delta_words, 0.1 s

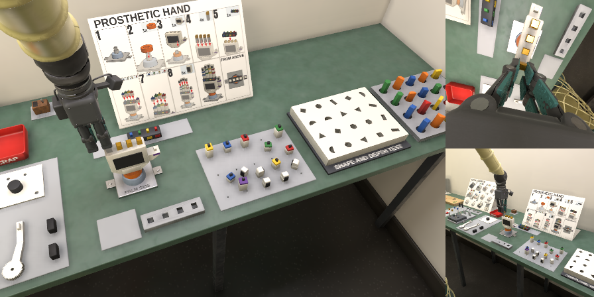R -259 583 480, 0 100 0, 36 -1 -93, 13. Base. Camera 751, 2 78 62, 100 -2 0

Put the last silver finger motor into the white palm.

R down 3 tipaway 0 close 6 B500500500
